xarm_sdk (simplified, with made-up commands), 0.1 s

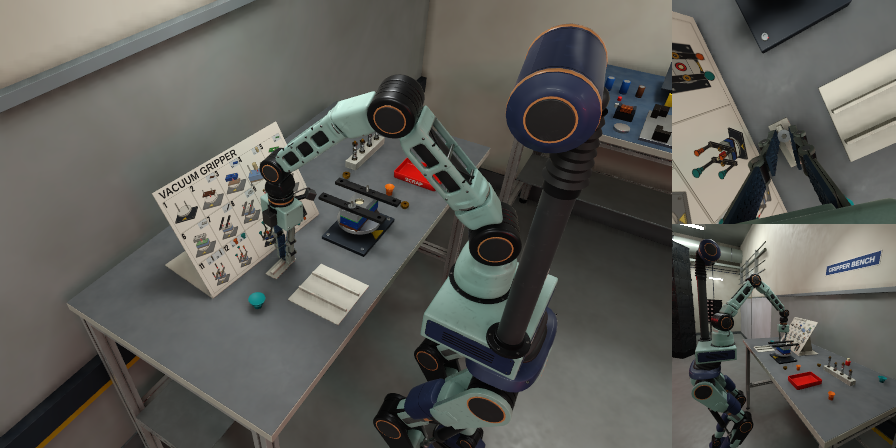R 518 119 884, 0 0 -100, -98 20 0, 20. Base. Camera -143 887 1857, 41 -63 -65, -84 -55 0
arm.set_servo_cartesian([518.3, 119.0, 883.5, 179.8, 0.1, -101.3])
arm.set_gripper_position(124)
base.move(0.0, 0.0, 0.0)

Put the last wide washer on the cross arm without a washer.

arm.set_servo_cartesian([517.9, 116.0, 917.0, 179.9, 0.2, -103.3])
arm.set_gripper_position(0)
base.move(0.0, -0.2, 0.0)
